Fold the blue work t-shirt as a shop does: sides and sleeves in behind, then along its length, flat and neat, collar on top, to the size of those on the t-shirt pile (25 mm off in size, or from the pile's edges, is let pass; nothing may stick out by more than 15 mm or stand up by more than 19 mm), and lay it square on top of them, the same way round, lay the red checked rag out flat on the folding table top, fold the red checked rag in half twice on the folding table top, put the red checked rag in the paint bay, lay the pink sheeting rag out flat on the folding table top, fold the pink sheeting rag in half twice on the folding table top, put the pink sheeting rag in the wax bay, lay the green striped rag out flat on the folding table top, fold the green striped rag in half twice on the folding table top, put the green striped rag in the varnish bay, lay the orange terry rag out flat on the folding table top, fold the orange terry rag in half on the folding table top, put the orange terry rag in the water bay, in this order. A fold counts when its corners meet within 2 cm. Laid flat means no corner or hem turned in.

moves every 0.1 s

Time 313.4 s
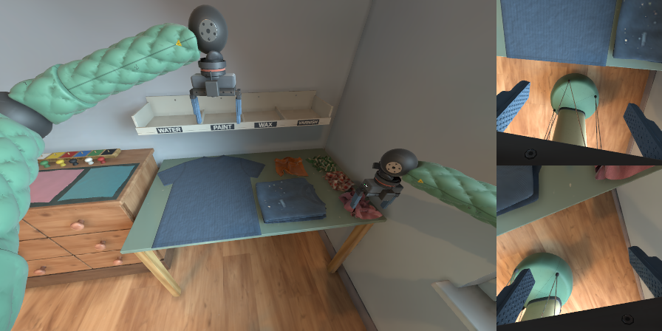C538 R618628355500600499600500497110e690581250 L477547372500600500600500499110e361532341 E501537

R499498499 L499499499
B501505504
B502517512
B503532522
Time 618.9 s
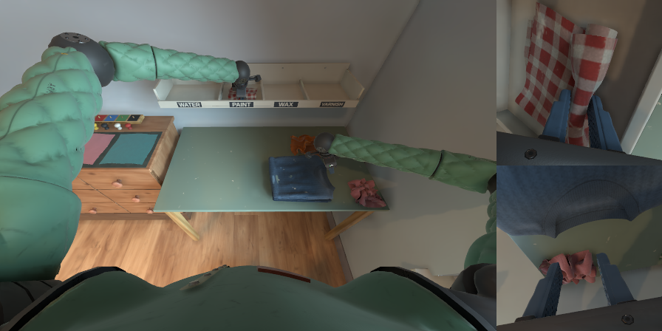C553 R607671380547588500501500600041e672583299 L491621471500582557500557418026e396536362 E500552

L499496502500500500509
L499495500
L499494499501500500506
L499493497
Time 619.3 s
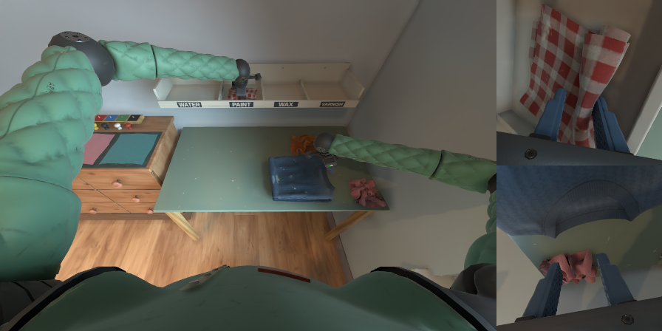C553 R607671380547588500501500600041e672583299 L491619472499582558500558418032e397536362 E500552

L499491495
L499490494
L499489493500500499503
L498487492e504496501
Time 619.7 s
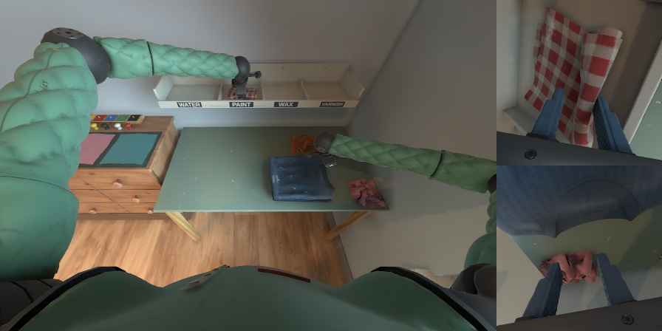C553 R607671380547588500501500600041e672583299 L491615469500582558500558418035e395534361 E500552

L498485491e504495501
L498482490
L498482488
L499479486
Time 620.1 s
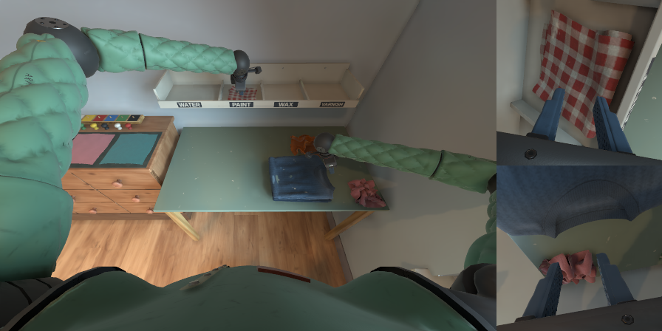C553 R607671380547588500501500600041e672583299 L491608465500582558500558418035e392529360 E500552

L499476486499500500505
L499474487
L498471488497500500500e503488499
L494468490496500500500e503486499
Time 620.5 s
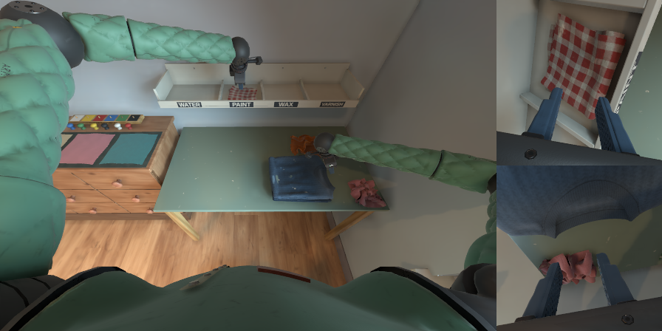C553 R607671380547588500501500600041e672583299 L491596460500583555500555417040e389523358 E500552

L492466492495500500500
L491470493495500500500
L492478494496500500500
L495486497
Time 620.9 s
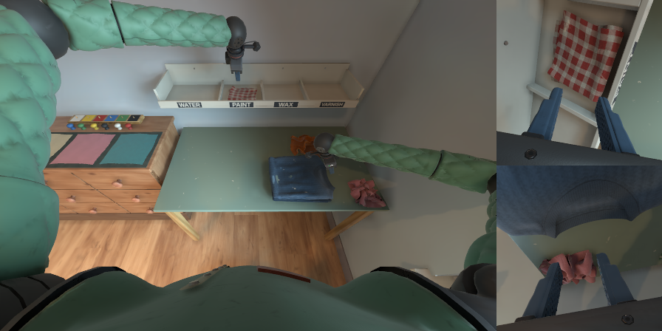C553 R607671380547588500501500600041e672583299 L488586458500587550500550413040e386517356 E500552

hold
hold
hold
hold
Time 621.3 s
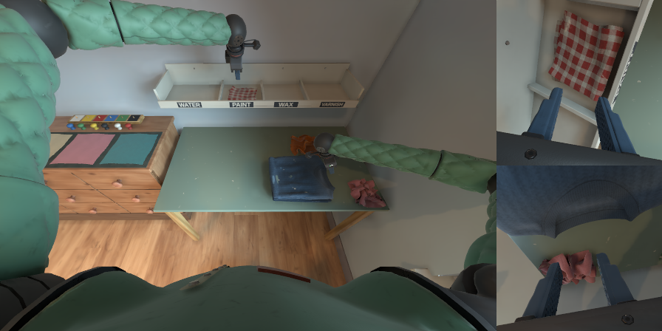C553 R607672380547588500501500600041e672583299 L488585458500587550500550413040e386517355 E500552

L496499502500497499500
L495500506500494497500
L494502510500490494500
L493503513500488493503e512511507
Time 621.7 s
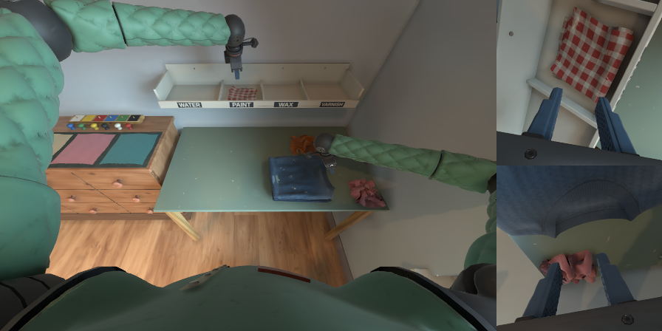C553 R607671380547588500501500600041e672583299 L486586462500587550513549414040e387519356 E500552

L493504514500487493500
L493503513499486492495
L493503512499486492500
L494504512500486492494
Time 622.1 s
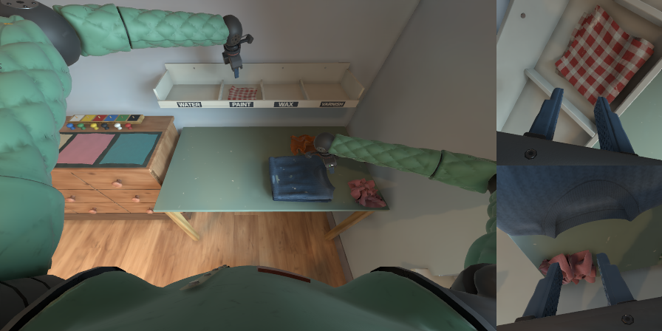C553 R607671380547588500501500600041e672583299 L483588468499588548536545419037e388522357 E500552

L494505512500486492500
L494506511500487493500
L494507511500486493500e516513508
L495506512500486492500e516513508
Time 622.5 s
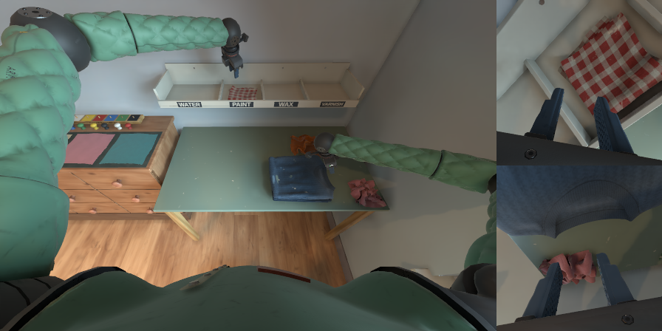C553 R607671380547588500501500600041e672583299 L482592474499588548558539428037e391525359 E500552

L495506512500486492503e516515508
L493507511500486492500e515517508
L494508510500486492500e516517508
L496507510500487493494
